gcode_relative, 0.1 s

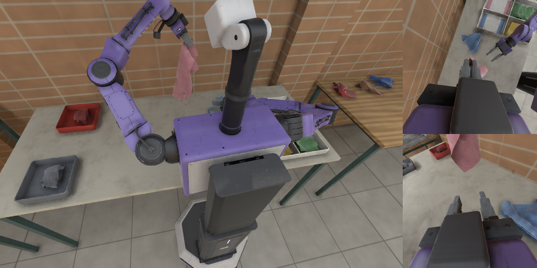R 449 -78 980, 53 75 -40, 81 -58 0, 44. L 551 30 1295, 19 -56 -81, -98 -14 -14, 6. Base. Camera -306 190 1667, 63 -17 -76, -23 -97 3

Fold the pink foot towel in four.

T1 G91 G1 X2.3 Y8.7 Z-1.3 A1.1 B-0.5 C-0.4 S43.9
T2 G91 G1 X0.2 Y-0.1 Z0.2 A-0.1 B0.1 C2.8 S1.8
